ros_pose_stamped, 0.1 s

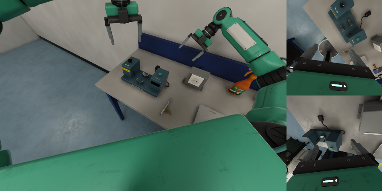R 626 -420 248, 7 52 -85, -64 -63 -43, 110. L 577 -37 391, 0 0 -100, 0 -100 0, 110. Camera 126 -18 608, 54 -12 -83, -21 -98 0
right_pose: {position: {x: 0.6265, y: -0.4197, z: 0.2478}, orientation: {x: -0.902, y: 0.338, z: 0.062, w: 0.262}}
right_gripper: {position: 0.1100}
left_pose: {position: {x: 0.5770, y: -0.0371, z: 0.3914}, orientation: {x: -1.000, y: -0.001, z: 0.001, w: 0.001}}
left_gripper: {position: 0.1100}

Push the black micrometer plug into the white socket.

right_pose: {position: {x: 0.6427, y: -0.3890, z: 0.2593}, orientation: {x: -0.906, y: 0.335, z: 0.060, w: 0.252}}
left_pose: {position: {x: 0.5771, y: -0.0372, z: 0.3914}, orientation: {x: -1.000, y: -0.001, z: 0.001, w: 0.001}}
